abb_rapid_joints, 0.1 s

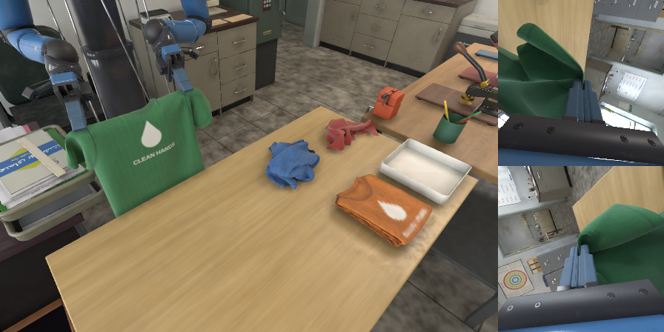R joints -7 -43 141 -31 -41 -55, 374 -256 277, 86 -23 -45, -43 12 -89, 3. L joints -57 -28 134 -47 -62 -38, 373 33 277, 88 -16 -45, 44 -8 89, 3. Torso joints 798. Base. Camera 1044 -333 650, -56 50 -66, 66 75 0
T_ROB_R: MoveAbsJ [-6.9,-42.5,140.7,-30.8,-40.8,-55.4], vmax, fine, tool0;
T_ROB_R: g_MoveTo 3.0;
T_ROB_L: MoveAbsJ [-56.8,-28.2,134.3,-47.4,-62.3,-38.0], vmax, fine, tool0;
T_ROB_L: g_MoveTo 3.1;
Set_torso [797.6];
Set_base [0.0,0.0,0.0];

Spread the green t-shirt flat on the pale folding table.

T_ROB_R: MoveAbsJ [-6.9,-42.4,141.6,-30.3,-41.8,-56.1], vmax, fine, tool0;
T_ROB_R: g_MoveTo 1.8;
T_ROB_L: MoveAbsJ [-56.8,-27.9,135.1,-46.9,-63.1,-38.9], vmax, fine, tool0;
T_ROB_L: g_MoveTo 1.1;
Set_torso [772.9];
